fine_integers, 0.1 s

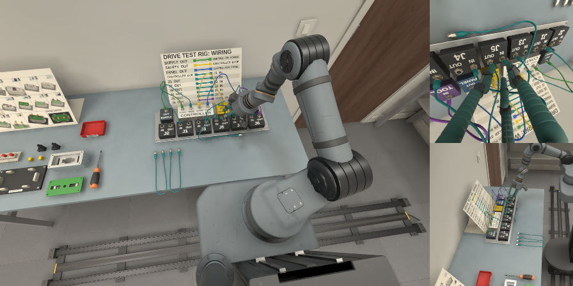R 563 25 131, 35 39 -85, -62 78 10, 34. Base. Head -8 62. Camera 3 159 907, 46 -7 -88, -14 -99 0
56319,2477,13076,-8370,25005,3639,3386,0,0,0,-1407,10824

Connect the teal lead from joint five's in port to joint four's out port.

54835,1274,16176,-10906,24975,571,3385,-4,7,0,-1427,10819
